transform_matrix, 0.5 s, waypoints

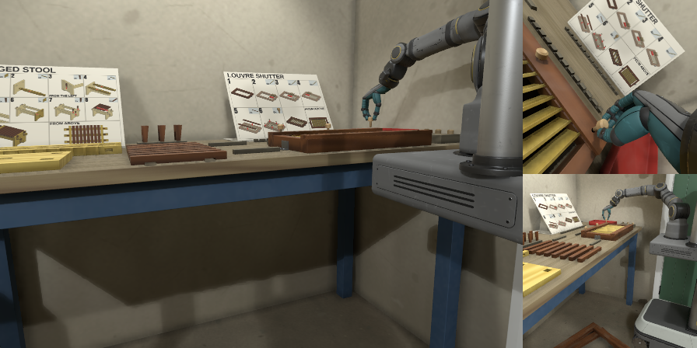R 630 -127 882, -1 2 -100, 96 27 0, 11, tips 12 26 104, 17 52 105, 4 47 106. Base. Camera -389 582 893, 94 -29 -17, -30 -95 -2
matrix: -0.267 0.964 -0.011 0.630 0.963 0.267 0.022 -0.127 0.024 -0.005 -1.000 0.882; gripper: 0.011; thumb: 0.012 0.026 0.104; index: 0.017 0.052 0.105; middle: 0.004 0.047 0.106
base: 0.000 0.000 0.000

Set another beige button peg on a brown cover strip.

matrix: -0.267 0.963 -0.030 0.631 0.962 0.268 0.041 -0.128 0.048 -0.017 -0.999 0.876; gripper: 0.000; thumb: 0.012 0.032 0.103; index: 0.018 0.049 0.104; middle: 0.004 0.045 0.105
base: 0.000 0.000 0.001
